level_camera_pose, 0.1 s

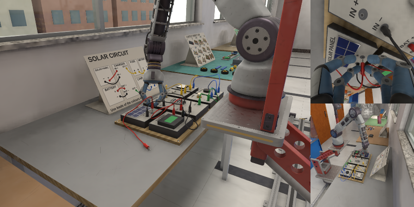R -14 371 923, -5 92 -38, 100 2 -9, 22, tips 18 -20 130, 18 18 128, -18 12 146, -18 -11 146. Base. Camera 451, 0 37 93, 100 1 0
R496593481495592462600502491022t500500500i500500500m500500500r500500500 B500500500

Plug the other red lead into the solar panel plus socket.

R496594481493592461600503491022t500499500i500499500m499492497r498508497
